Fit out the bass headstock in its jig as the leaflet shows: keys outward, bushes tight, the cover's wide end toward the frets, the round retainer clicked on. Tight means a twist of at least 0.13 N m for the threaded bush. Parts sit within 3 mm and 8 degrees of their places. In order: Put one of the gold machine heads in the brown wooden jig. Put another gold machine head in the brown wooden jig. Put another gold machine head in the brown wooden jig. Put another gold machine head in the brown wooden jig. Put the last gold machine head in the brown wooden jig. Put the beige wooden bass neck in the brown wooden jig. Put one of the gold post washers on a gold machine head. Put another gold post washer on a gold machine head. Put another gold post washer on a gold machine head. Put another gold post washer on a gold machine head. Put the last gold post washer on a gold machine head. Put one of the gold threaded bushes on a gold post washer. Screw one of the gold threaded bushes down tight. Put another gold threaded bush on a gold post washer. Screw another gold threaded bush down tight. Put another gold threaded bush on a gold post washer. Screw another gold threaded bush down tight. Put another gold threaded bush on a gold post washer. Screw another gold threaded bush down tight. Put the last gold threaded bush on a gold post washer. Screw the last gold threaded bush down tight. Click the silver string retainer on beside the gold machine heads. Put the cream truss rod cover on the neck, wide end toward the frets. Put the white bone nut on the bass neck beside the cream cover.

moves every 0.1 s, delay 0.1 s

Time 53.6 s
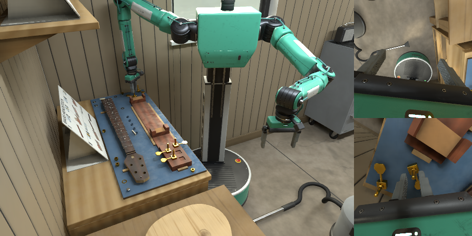C532 R422697652500600500456500410024e423548656 L599664453500600500400500500110e661619522

R501511501
hold
hold
R501499501500500500476
hold
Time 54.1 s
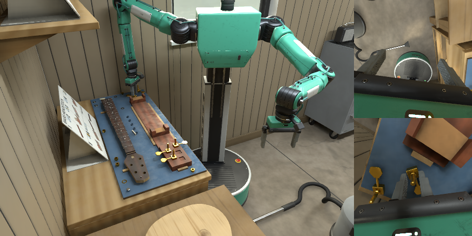C532 R422701652500600500456500410024e422553658 L599664453500600500400500500110e661619522

hold
hold
R501498501
R501487501
R501476501
R502473501
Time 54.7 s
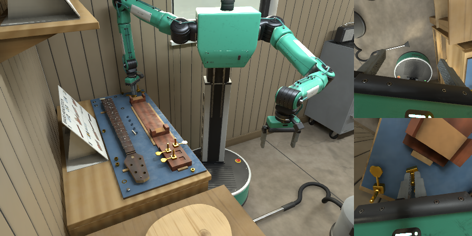C532 R422699652500600500456500410008e422551657 L599664453500600500400500500110e661619522

R501477501
R501486501
R501496501
hold
hold
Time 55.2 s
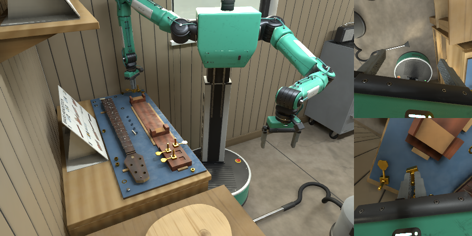C532 R422690652500600500456500410008e424542654 L599664453500600500400500500110e661619522

hold
hold
hold
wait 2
R501486501
R501472497500501500500
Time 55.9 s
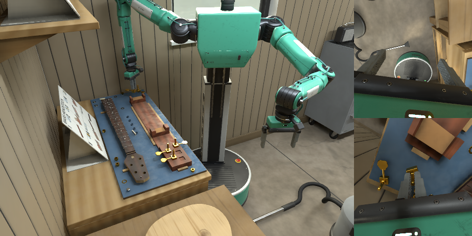C532 R422689652500600500456500410008e424542654 L599664453500600500400500500110e661619522

R501470482500507500500
R499475463499513500500
R497486448499518500500
R497495440500521500500
R498499437500523500500e489501462
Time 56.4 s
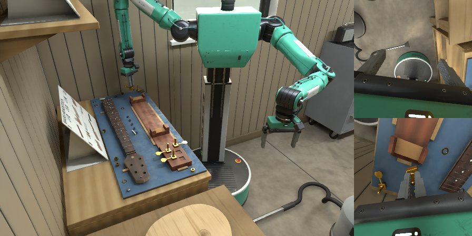C532 R421677633500600500438500422008e425530638 L599664453500600500400500500110e661619522

R500499438499523500500e491502468
R503499441499522500500e492503472
R504499446500520501500e493506479
R504498457500516501500e495507489
R504498468499512500500
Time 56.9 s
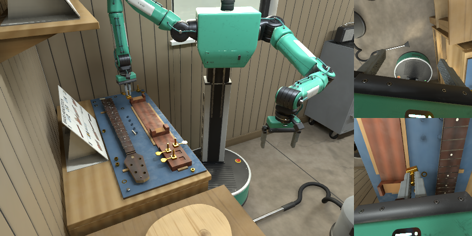C532 R422678601500600501412500453008e421531620 L599664453500600500400500500110e661619522

R503499480499508500500
R503499488499505500500
R504499486499506500500
R505499479500509500500
R508499468500513500500
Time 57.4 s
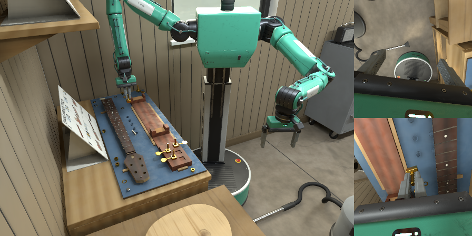C532 R424677590500600500406500467008e419534620 L599664453500600500400500500110e661619522

R511499458500517500500
R514499453500519500500
R517499453499519500500
R516499461499516500500
R512498471499512500500
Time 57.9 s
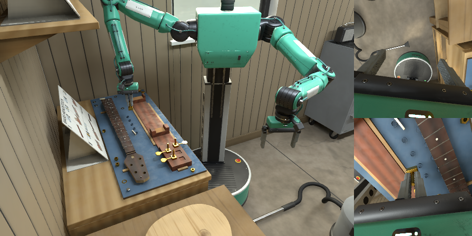C532 R432678566500600500400500499008e413545618 L599664453500600500400500500110e661619522

R509498483500508500500
R507499490500505500500
R508499487500506501500
R511499480500509500500
R517499471500513500500
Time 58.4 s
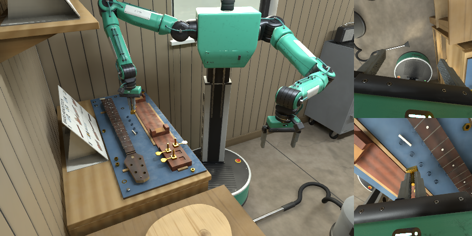C532 R436677556500600500401500515008e409555616 L599664453500600500400500500110e661619522

R522499462500517500500
R526499458499519500500
R529499458499520500500
R525499467500517501500
R520498476500512501500
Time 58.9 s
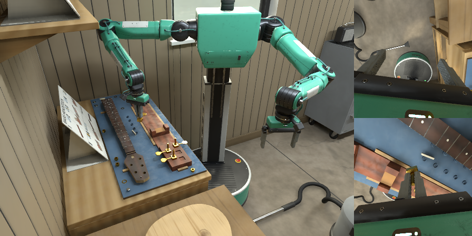C532 R448678537501600500410500544008e404582609 L599664453500600500400500500110e661619522

R514498485499507500500
R510499491499505500500
R511499490500506500500
R516499484500508500500
R525499474500513500500e512545472
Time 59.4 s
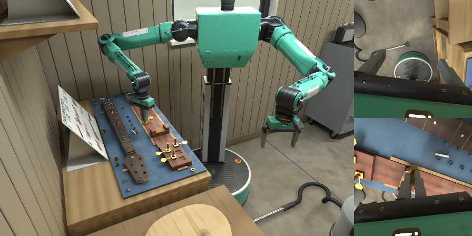C532 R457677527500600500419500559008e406600603 L599664453500600500400500500110e661619522

R533499467500517500500e518552463
R541498462499520500500e527555454
R548499459499522500500e534553448
R551499459500523501500
R551499462500523501500
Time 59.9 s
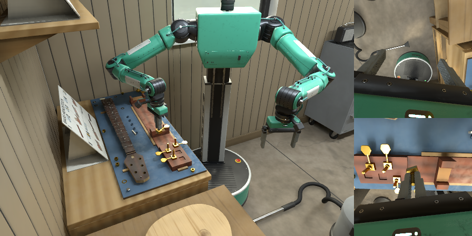C532 R478678507500600500446500584008e417626583 L599664453500600500400500500110e661619522

R546500467499520500500
R540504472499516500500
R526515482499511500500
R514525491499506500500
R505528498
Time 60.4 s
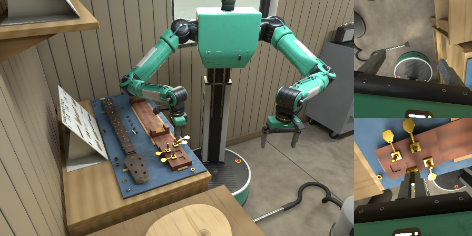C532 R498683493500600501473499596008e438642562 L599664453500600500400500500110e661619522

R501523501
R500513501
hold
hold
hold
hold
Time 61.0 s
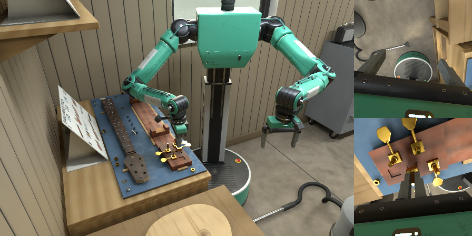C532 R499691492500600500474500597008e440645563 L599664453500600500400500500110e661619522

hold
R499499501
hold
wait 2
R500503501
R501508501500499500500
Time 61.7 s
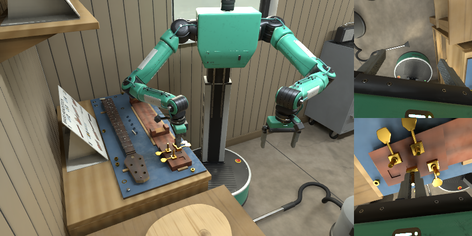C532 R499691492500600500474500597008e440645563 L599664453500600500400500500110e661619522

R501509501
R501507501
R501506501
R501506501
hold
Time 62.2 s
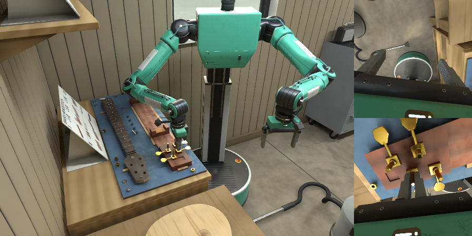C532 R499696492500600500473500596008e440647564 L599664453500600500400500500110e661619522

hold
hold
R500501501500500500514
hold
hold
R501499501
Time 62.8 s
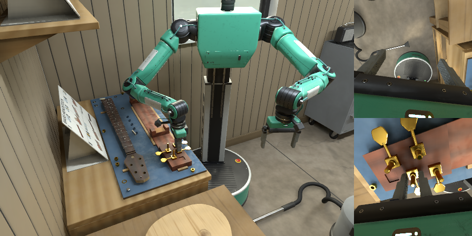C532 R498697492500600500473499596022e441647564 L599664453500600500400500500110e661619522

R501494501e499496497
R501485501
R501476501
R500472501
R500473501
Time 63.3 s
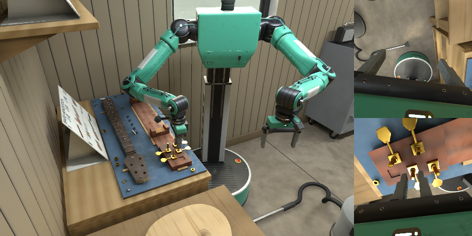C532 R499690492500600500473500596022e440645563 L599664453500600500400500500110e661619522

R500479501
R500486501
hold
hold
hold
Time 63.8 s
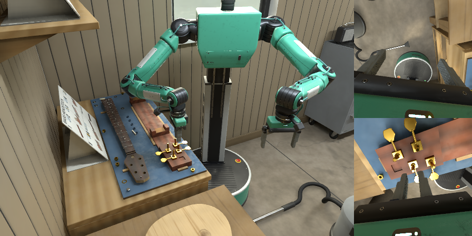C532 R498682492500600500473500596022e439642562 L599664453500600500400500500110e661619522

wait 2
R501499501e509512502
Re518524505
Re524529507
R501499501e527529507
Re529528506
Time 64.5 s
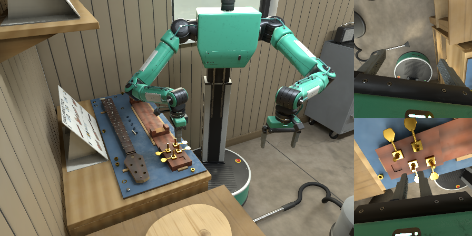C532 R499682492500600500473500596022e445650564 L599664453500600500400500500110e661619522

Re530526505
Re522518503
hold
hold
hold
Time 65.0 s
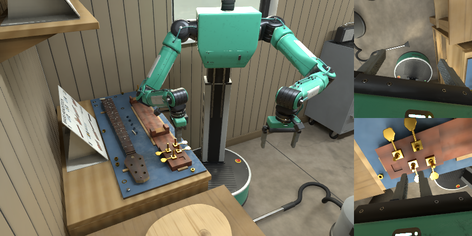C532 R499682492500600500473500596022e456661567 L599664453500600500400500500110e661619522

R491499510500503500500e484493507
R480499521500507500500e465484517
R468499532500510500500e448473528
R460499540500512499500e438460536
R456500546500514499500e437451544
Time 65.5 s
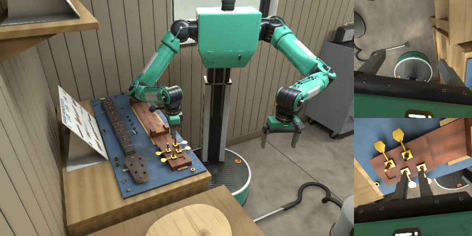C532 R490682500499600500482500598022e442654574 L599664453500600500400500500110e661619522

R455499548500516500500e449454551
R455499551500516500500e459455556
R458499551500516499505e465450555
R466499544501513499500e472448544
R473499536501511500500e478444530
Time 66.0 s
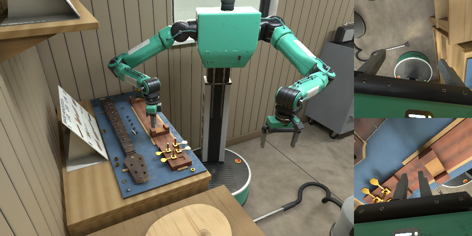C532 R465682525500600499511501599025e414627603 L599664453500600500400500500110e661619522

R480499528500509500497
R486499522500506500500
R492499516501504500500e495473506
R495499513500503500500e506523522
R489499520500505500500e514550544
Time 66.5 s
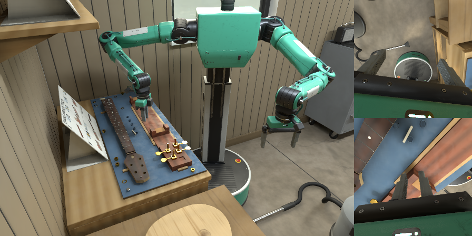C532 R455682538500600500524500597024e405599612 L599664453500600500400500500110e661619522

R481499531500509500500e519544555
R477499542500512500500
R474500551501514501500
R474500553501514501500e539527567
R479499549500513501500e545529558
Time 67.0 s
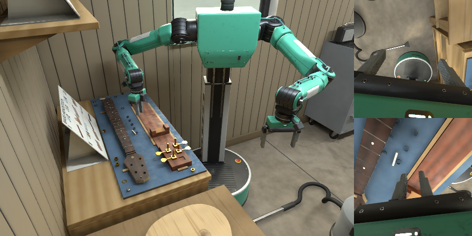C532 R444682556501600500542500591024e417620645 L599664453500600500400500500110e661619522

R485500539500511501500e542529542
R491501527501507501500e530522524
R495500518501505500500
R496500515501504500500
R494500521500505500500
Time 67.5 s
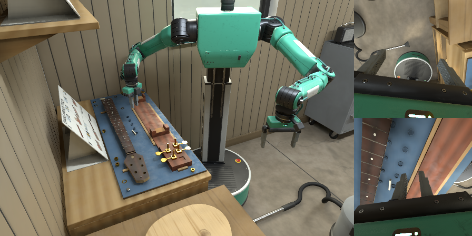C532 R435682575500600500558500582024e435632668 L599664453500600500400500500110e661619522

R491499532500508501500e535513524
R489499545500512500500e546513531
R488500556500515500500e558514533
R488500558500515500500e557509530
R491500551500513500500e547503524
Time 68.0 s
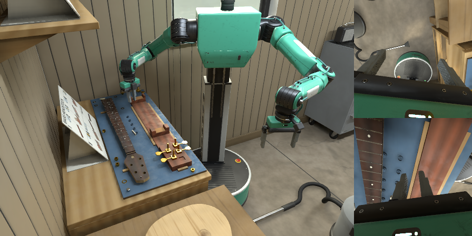C532 R429682594500600500572500570024e456637683 L599664453500600500400500500110e661619522

R494500539501510501500e538508512
R497500526501507501500e528511504
R499500518501504500500e517505503
R499500517500504500500
R499500524500506500500
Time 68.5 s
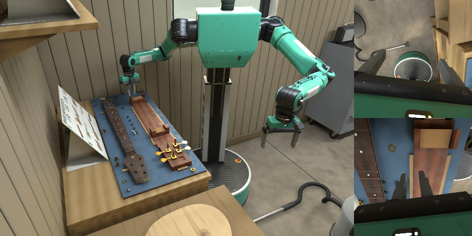C532 R425682614500600500582500557024e476640691 L599664453500600500400500500110e661619522

R498499536500509500500
R498499550500511500500e541504506
R500500559500514500500e547504505
R502500564500515500500e546499505
R503499567501515500500e545503500
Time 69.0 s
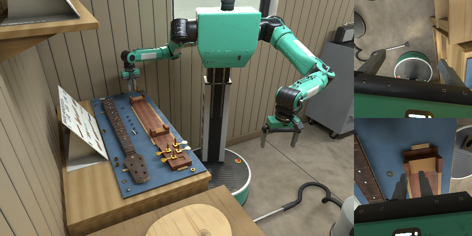C532 R424682635500600499592500540024e494639696 L599664453500600500400500500110e661619522

R505500567501516500500e540501499
R506501565500515500500
R505504557501513500500e526498499
R505510546501511500500e519511490
R503517529500507500500e512514489
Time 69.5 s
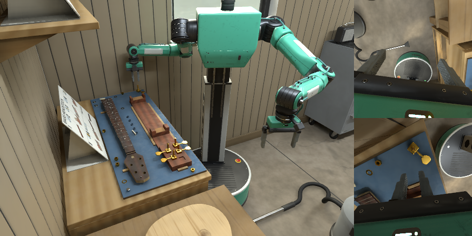C532 R426682670500600500599500513024e514638696 L599664453500600500400500500110e661619522

R501522512
R500519502
hold
hold
hold
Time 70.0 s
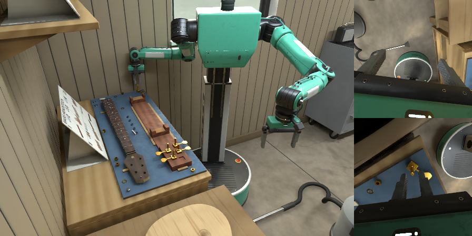C532 R426691678501600500600500507024e517643693 L599664453500600500400500500110e661619522

hold
hold
R500501500
hold
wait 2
R499510501
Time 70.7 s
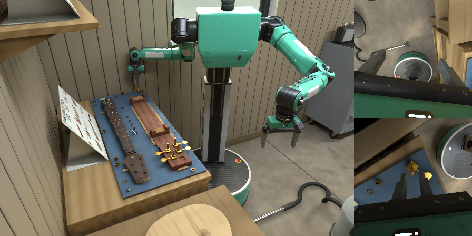C532 R426691677500600500600500507024e517643693 L599664453500600500400500500110e661619522

R498520501
R499523501
R500519501
R501512501
hold
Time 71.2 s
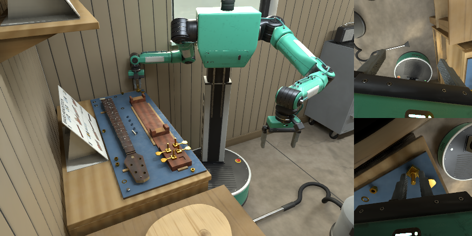C532 R426700677501600500600500507024e517646690 L599664453500600500400500500110e661619522

hold
R500499501500500500476
hold
hold
hold
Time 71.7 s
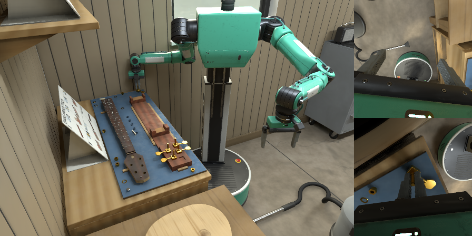C532 R426701677501600500600500507008e517646690 L599664453500600500400500500110e661619522

R500498501
R500487501
R500476501
R501474501
R501478501500500500500
R500487501
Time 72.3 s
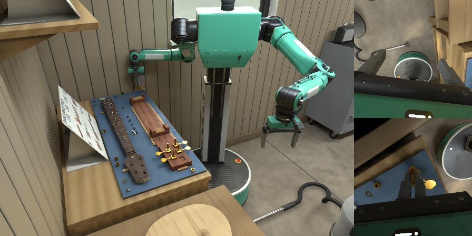C532 R426693677500600500600500507008e517644692 L599664453500600500400500500110e661619522

R500495501
hold
hold
R500486500
R500473496500499500500
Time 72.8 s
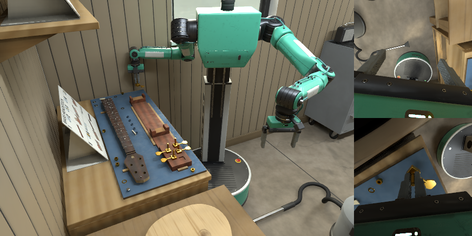C532 R426689677500600500600500507008e517642693 L599664453500600500400500500110e661619522

R499470480500497500500
R498476461500494500500
R496487446500492500500
R496495437499491500500
R497499436499491500500
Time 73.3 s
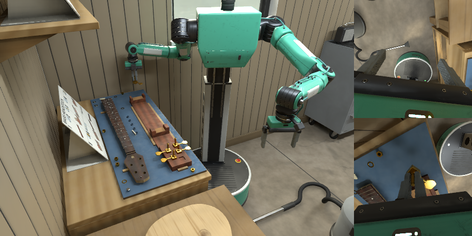C532 R425677658500600501599500517008e509642694 L599664453500600500400500500110e661619522

R498499436500491500500
R500499436500491500500
R501499437499490500500e454504491
R503499444499491500500e456498494
R504499454499493500500e464502489
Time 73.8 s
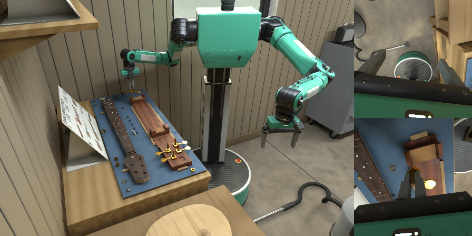C532 R425678623500600501594500534008e489649687 L599664453500600500400500500110e661619522

R504499467499495500500e472499492
R503499480499497500500e477491500
R503499485499497500500e482494499
R504498483499497499500e483501492
R506498471500496500500e475504485
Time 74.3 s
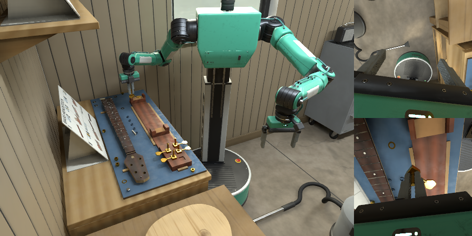C532 R426678608500600500591500541008e474647684 L599664453500600500400500500110e661619522

R508499459500494500500e459496483
R511499448500491500500e447490477
R514499443499490500500e442489468
R515498446499491500500e450496462
R515498454499493499500e456494463
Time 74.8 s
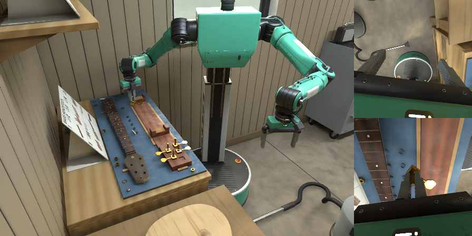C532 R433678581500600501584500555008e451645672 L599664453500600500400500500110e661619522

R512498468499495499500e465487474
R509499480499496500500e477490482
R507499486499497500500e486497484
R507498485500497500500
R512498474500496500500
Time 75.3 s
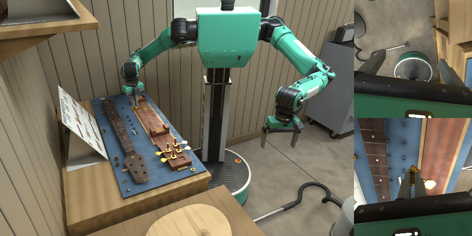C532 R438678567500600500579500561008e435641659 L599664453500600500400500500110e661619522

R517499462500494500500
R523499452500492500500
R527498447499491499500
R528497450499491499500e480496437
R526497458499492500500
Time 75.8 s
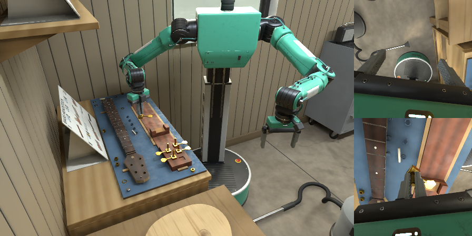C532 R448678545500600501571500570008e424641633 L599664453500600500400500500110e661619522

R520498470499494500500
R514498481499496499500
R511498487499497499500
R511499486499497500500
R516499478500496500500
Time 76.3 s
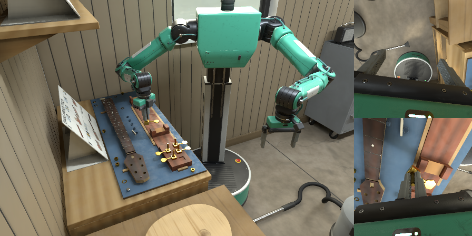C532 R458678529500600500563500578008e422642613 L599664453500600500400500500110e661619522

R524499468500494500500
R533499458499492500500
R540498452499491500500e522512439
R543497451499491500500e522505437
R544497453499491500500e529505440
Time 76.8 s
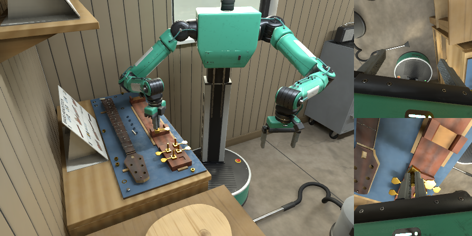C532 R475678508500600500552500585008e430649589 L599664453500600500400500500110e661619522

R545498454499490500500
R546499455499491500500
R542503460499492499500
R535508467499493499500
R522518479499495500500
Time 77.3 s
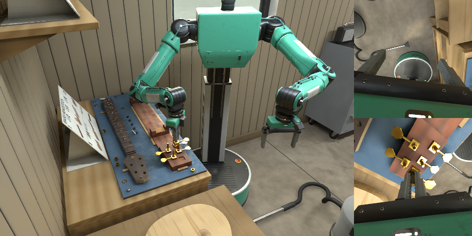C532 R498679484500600500537500593008e449651561 L599664453500600500400500500110e661619522

R510527491
R503529499
R501524501500500499500e502505503
R500513502
R500503501
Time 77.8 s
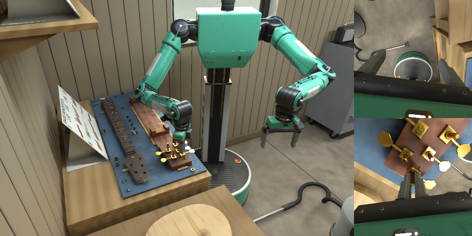C532 R503691480500600500534500594008e455654558 L599664453500600500400500500110e661619522

hold
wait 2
R500499501
R500501501
R501504502500499500500
R501506502
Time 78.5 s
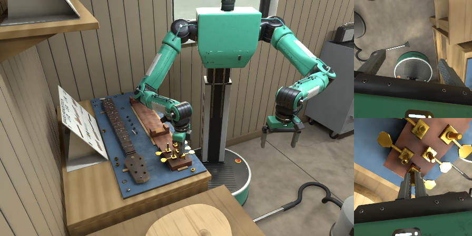C532 R503693480500600500534500594008e455655558 L599664453500600500400500500110e661619522

R501506501
R500506501
R500505502
R500504502
R501501501
